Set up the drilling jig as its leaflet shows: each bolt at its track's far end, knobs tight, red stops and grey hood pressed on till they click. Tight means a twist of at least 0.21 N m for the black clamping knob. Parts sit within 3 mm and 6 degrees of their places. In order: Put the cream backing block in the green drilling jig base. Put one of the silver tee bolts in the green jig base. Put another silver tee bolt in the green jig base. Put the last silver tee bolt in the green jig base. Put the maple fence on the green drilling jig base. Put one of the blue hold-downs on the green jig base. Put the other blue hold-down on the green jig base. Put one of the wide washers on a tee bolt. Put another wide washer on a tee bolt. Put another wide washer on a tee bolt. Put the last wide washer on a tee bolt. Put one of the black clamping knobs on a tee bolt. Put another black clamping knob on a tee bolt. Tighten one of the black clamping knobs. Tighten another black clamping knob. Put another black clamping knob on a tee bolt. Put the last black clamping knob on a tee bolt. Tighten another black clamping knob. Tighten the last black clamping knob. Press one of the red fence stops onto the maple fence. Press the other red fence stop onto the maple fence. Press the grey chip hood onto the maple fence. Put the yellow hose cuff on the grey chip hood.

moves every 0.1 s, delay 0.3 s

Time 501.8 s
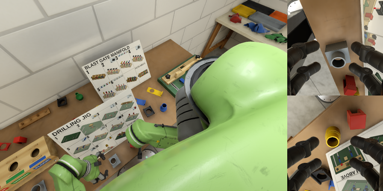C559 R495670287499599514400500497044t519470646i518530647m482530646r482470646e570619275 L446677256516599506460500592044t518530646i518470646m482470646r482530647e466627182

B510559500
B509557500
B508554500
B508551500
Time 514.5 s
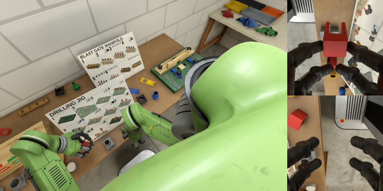C559 R485663288489599491566500425044t519470646i518530647m482530646r482470646e559618265 L429658280524595519436501577027t518521646i518478647m482491643r482509643e456626209

Lt500490497i500514495m500502499r500499499
Lt500488496i500517494m500505498r500496498
Lt500487496i500518494m500505498r500495498
hold
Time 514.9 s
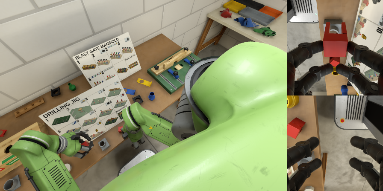C560 R485663288490599491566500425044t519470646i518530647m482530646r482470646e559618265 L429659280525595519436501577027t518521646i518478647m482490643r482509643e456626209

Lt500488496i500517494m500502499r500498499
Lt500490496i500515495m500501500r500499500
Lt500491497i500514496m500499501r500501501
Li500513496m500498501r500502501
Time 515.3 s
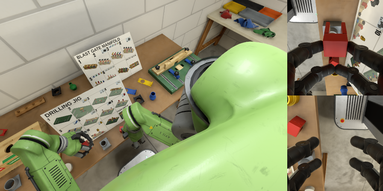C559 R485663289490599491566500425044t519470646i518530647m482530646r482470646e561618265 L430659280525595519436501577027t518521646i518478646m482493642r482507642e457626209

Lt500491497i500512496
R497501503500495500500 Lt500492497m500498500r500502500
R491504509499486502500e482508500
R484510516497476503500e469517503 Le500500500
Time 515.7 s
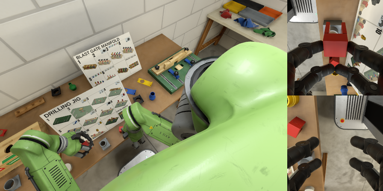C559 R485663288490599491566500425044t519470646i518530647m482530646r482470646e560618265 L430659280525595519436501577027t518521646i518478647m482492643r482508643e457626209

R478516521496468503500e459519510 Lt500488496i500517494m500504498r500496498e500498500
R474518525495463503500e455510518 Lt500485494i500521492m500508496r500492496
R472518527495461502500e454499524 Lt500484494i500522491m500509496r500491496
R473518525495463502500 Li500522492m500506498r500494498
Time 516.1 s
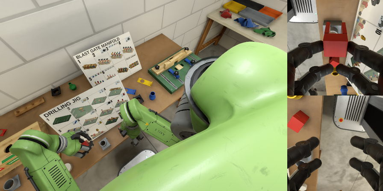C559 R481664292490599487579500439044t519470646i518530647m482530646r482470646e553621265 L429658280524595519436501577027t518521646i518478646m482490643r482509643e457625209

R477519522496468502500 Lt500485495i500521492
R484519516497476501500
R492518508499487501500 Lt500487496i500519493m500503499r500497499
R498515502501495501500 Lt500488496i500518494m500502499r500498499
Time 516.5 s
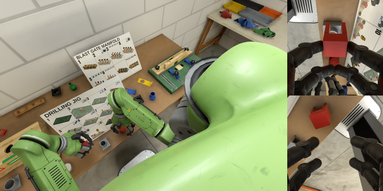C559 R468675304499596473600499495044t519470646i518530647m482530646r482470646e530623277 L430659280525595519436501577026t518521646i518479646m482494641r482506641e458625209

R500508499 Lt500489496i500516495m500501500r500499500
Lt500490496i500515495m500499500r500501500
R501500499500500500500 Lt500490497i500514496r500501501
Lt500491497i500513496m500499500
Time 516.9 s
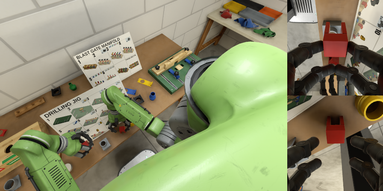C560 R464682307504596472599500512044t519470646i518530647m482530646r482470646e526625280 L430659280525595519436501577026t518521646i518479646m482493642r482506642e458625209

Lt500490497i500514495
hold
R501504497
R502513492
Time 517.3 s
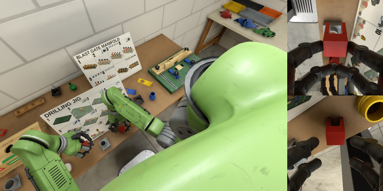C559 R464682307504596472599500512044t519470646i518530647m482530646r482470646e526625280 L430659280525595519436501577027t518521646i518478646m482492642r482508643e457625209

R502518491
R502516494
R501510498
R500505500
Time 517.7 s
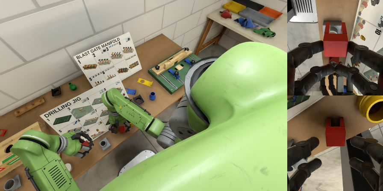C559 R464684306504596472599500512044t519470646i518530647m482530646r482470646e527626279 L430659280525595519436501577027t518521646i518478646m482492642r482508643e458625209

R500501500
hold
Rt500505500i500495500m500496500r500505500
Rt500510500i500489500m500490500r500510500
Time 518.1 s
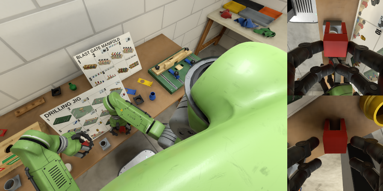C559 R465689304504596472599500512044t519470646i518530647m482530646r482470646e527628279 L430659280525595519436501577027t518521646i518478646m482492642r482508643e457625209

Rt500506499i500490498m500490498r500510498
Rt500501500i500499500m500500501r500501500
Ri500501500m500498501r500502501
Rt500509498i500488497m500490498r500510498
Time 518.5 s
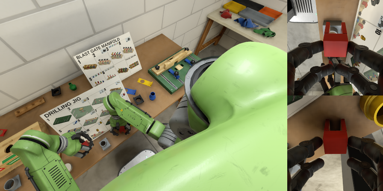C559 R465689304504596472599500512029t519477646i518523647m482522646r482478646e528628279 L430659280525595519436501577027t518521646i518478646m482492642r482508643e457625209

Rt500521492i500470488m500471488r500529488
Rt500531485i500457476m500460476r500539476
Rt500529486i500460478m500472483r500527483
Rt500527488i500463481m500481490r500519490
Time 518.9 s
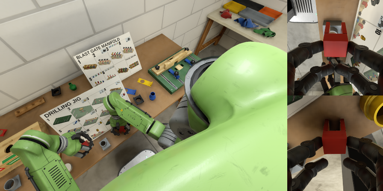C559 R465689304504596472599500512027t519478646i518521646m482516645r482484645e528628279 L430659280525595519436501577027t518521646i518478646m482492642r482508643e458625209

Rt500524490i500467484m500485492r500515493
Rt500522491i500469486m500487494r500513494
Rt500520493i500472488m500489495r500511495
R500495500t500518494i500475490m500492497r500508497
R500486500t500517494i500476491m500493497r500507497
R501475499t500516495i500479492m500495498r500505498
R501465499t500514496i500481494m500497499r500502499
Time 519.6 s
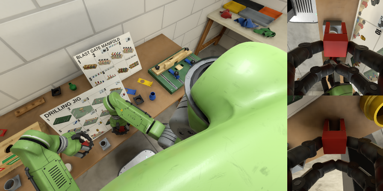C559 R465689304504596472599500512026t519479646i518521646m482506642r482495641e527628279 L430659280525595519436501577027t518521646i518478646m482492642r482508643e458625209

R501459501500504500500t500512496i500483495m500499500r500501500
R502459506500511500500t499510497i500486496m500502501r500498501
R504465511500521500500t499507498i500489497m500505502r500495502e503484499
R505476517499532500500t500506498i500491497m500506502r500494502e505491497
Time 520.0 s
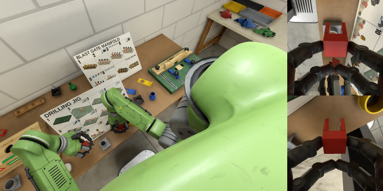C559 R465675305502596472599500510027t519479647i518521647m482507642r482494642e528622279 L430659280525595519436501577027t518521646i518478646m482492642r482508643e457625209

R506485520499538499500t500505498i500493498m500507502r500493502e505502496
R507488522500540499500
R506489520500538499500t500506498i500490497m500501500r500499500
R505490517500533500500t500510497i500485495m500494498r500506498
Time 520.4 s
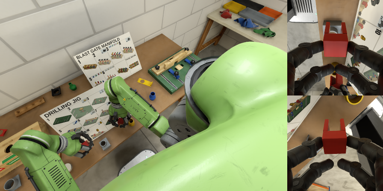C559 R467665310492596473597501476027t518478647i518522647m482512644r482489644e529618278 L430659280525595519436501577027t518521646i518478646m482492642r482508643e457625209

R503493513500525500500t500515495i500479492m500487495r500512495
R502495509500517500500t500516495i500478492m500487495r500512495
R502497505500510499500t500514495i500480492m500494497r500506497
Rt500511496i500483494m500501500r500500501
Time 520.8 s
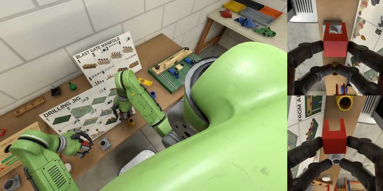C559 R469659319479596480569500428027t518478647i518521647m482509643r482491643e531622276 L430658280525595519436501577027t518521646i518478646m482492642r482508643e457625209

R501499500501501500500t500508498i500487496m500504502r500497502
Rt500507498i500489497m500505502r500495502
R500500499500500500500t500506498i500490497m500505502r500495502
Rt500505498i500493498m500506502r500494502 B500499500
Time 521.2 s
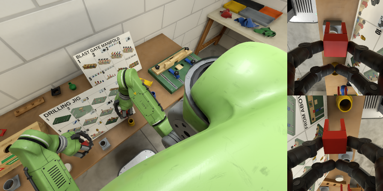C559 R470658320478596482562500422027t518479647i518521647m482507642r482493642e531623276 L430658280525595519436501577027t518521646i518478646m482492642r482508643e457625209

R500499499 B500496500
Rt500507498i500490497m500500499r500500499 B500490500
Rt500511497i500486496m500494498r500506498 B500484500
Rt500514495i500481493m500489496r500511496 Li500513496 B500479500
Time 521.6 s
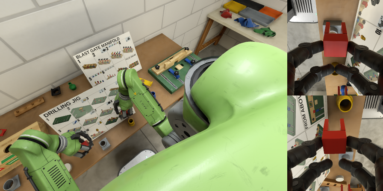C559 R470658320478596483562500422028t518478647i518522647m482514645r482486645e532623276 L430658280525595519436501577027t518521646i518478646m482492642r482508643e458625209

Rt500514495i499479492m500490496r500510496 B500474500
R503500501t500512496i499482494m500496499r500504499 B501468500
Rt500509497i499485495m500502501r500498501 B501463500
Rt500508498i499488497m500504502r500496502 B500459500
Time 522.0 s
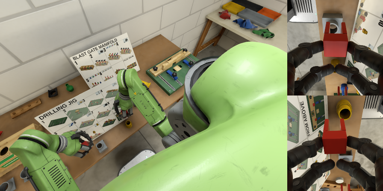C559 R470658321478596483562500422027t518479647i518521647m482507642r482493642e531623276 L430658280525595519436501577027t518521646i518478646m482492642r482508643e457625209

Rt500506498i499490497m500505502r500494502 B500455500
Rt500505499i499492498m500506502r500494502 B501450500
Ri499493498r500495502 B501446500
Ri499492498r500497501 B500443500
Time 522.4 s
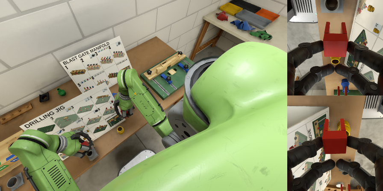C559 R470658320478596483562500422027t518478647i518522647m482510644r482490644e532623276 L430658280525595519436501577027t518521646i518478646m482492642r482508643e458625209

Rt500506498i499491498m500501500r500500499 B500440500
Ri499491498 B501438500
Rt500507497i499490497m500499499 B501435500
Rt500508497i499488496m500497499r500503499 B501434500
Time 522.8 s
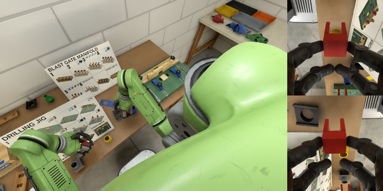C559 R470658320478596483562500422028t518478647i518522647m482514645r482486645e532623276 L430658280525595519436501577027t518521646i518478646m482492642r482508643e458625209

Rt500510497i499485495m500494498r500505499 B501432500
Rt500513496i499481493m500491497r500509497 B501431500
Ri499480493m500492497r500508497 B500431501
Rt500512496i499482494m500497499r500503499 B500432501
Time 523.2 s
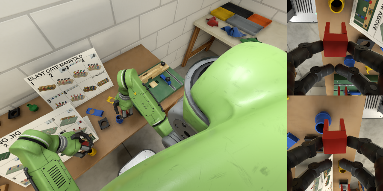C559 R470658320478596483562500422027t518478647i518521647m482511644r482489644e531623276 L430658280525595519436501577027t518521646i518478646m482492642r482508643e458625209

Rt500509497i499486495m500502501r500498501 B501432500
Rt500507498i499489497m500505502r500495502 B501433500
Rt500506498i499491497m500506502r500494502 Lt500491497r500501500 B501434500
Rt500505499i499492498m500506502r500495502 B501436500
